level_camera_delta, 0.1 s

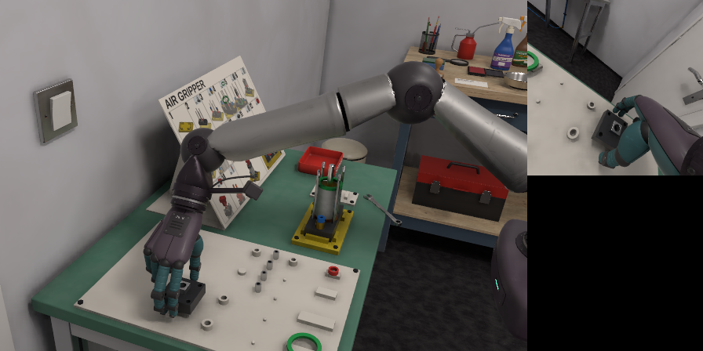R -102 559 654, 0 100 0, -33 0 -94, 77, tips 15 1 124, 23 92 125, 6 93 125, -10 41 65, -22 40 58. Base. Camera 588, 3 46 89, 100 -6 0

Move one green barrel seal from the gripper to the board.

R501495500500500500491t500505500i500494500m500495500r500499501l501499502
